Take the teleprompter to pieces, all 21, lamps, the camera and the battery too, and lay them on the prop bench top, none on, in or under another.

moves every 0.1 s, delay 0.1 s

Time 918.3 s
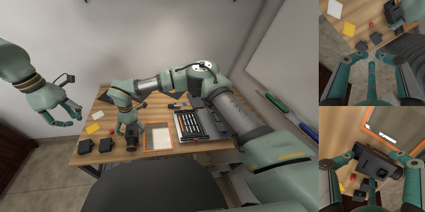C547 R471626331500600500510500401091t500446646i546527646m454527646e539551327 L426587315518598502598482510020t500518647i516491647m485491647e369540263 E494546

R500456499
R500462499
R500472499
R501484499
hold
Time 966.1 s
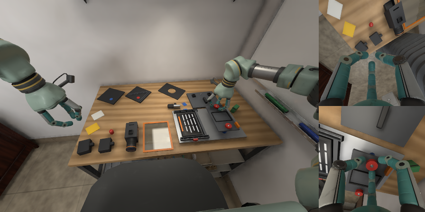C547 R589622367499600500599501485036t500474646i523513647m478513647e621547305 L425587315518598502598482510020t500518647i516491647m485491647e368540263 E494546

R500499499500570500500
R500499499500571500500
R499499499500571500500
R500499498500571500500
R500499499500571500500
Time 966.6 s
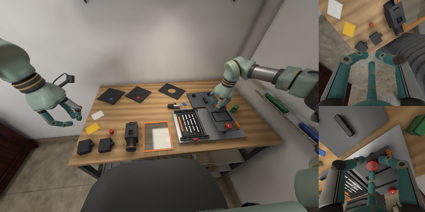C547 R589622366500600501547501412037t500473646i523513647m477513647e621550305 L425587315518598502598482510020t500518647i516491647m485491647e368540263 E494546

R500499499500571501500
R500498499500571501500
R500498499500571500500
R500499499500571500500
R499499499500571500500
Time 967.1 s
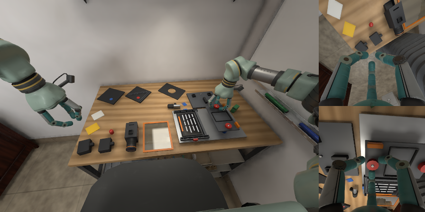C547 R589622366500600501456501410037t500473646i523513647m477513647e622553304 L425587315518598502598482510020t500518647i516491647m485491647e368540263 E494546

R499499499500572500500
R499499499500572500500
R500499499500571500500e498506502
R500498499500571500500
R500498500500571500500
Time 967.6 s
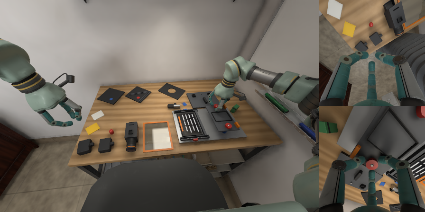C547 R588623366501600500401501484037t500473646i523513647m477513647e622556304 L425587315518598502598482510020t500518647i516491647m485491647e368540263 E494546

R500498500500571501500i501501500
R500499499500571501500
R500499499500566501500
R501498499500548500500
R500499499500528500500
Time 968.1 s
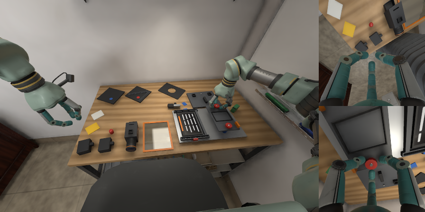C547 R588622367500600500428500570038t500473646i524514647m477513647e622558304 L425586315518598502598482510020t500518647i516491647m485491647e368540263 E494546

hold
hold
hold
hold
Rt500504500i495498500m504498500
hold
